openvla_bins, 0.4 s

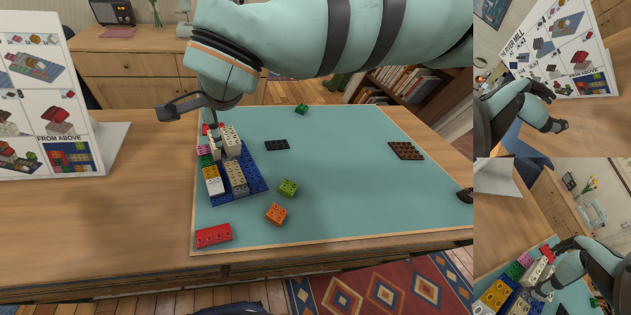R -51 -59 362, 2 63 77, -35 -72 60, 76, tips 13 -5 104, 17 84 105, 3 84 105. L -365 6 223, -5 64 77, 74 54 -40, 44, tips 12 -11 104, 18 -67 105, 3 -67 105. Base. Head -9 32. Camera 345, 5 -64 -77

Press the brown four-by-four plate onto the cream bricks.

147 122 123 127 124 140 148 128 140 128 128 116 128 128 116 128 128 128 128 128 128 128 140 128 128 128 128 128 128 128 128 128 128 128 128 128 128
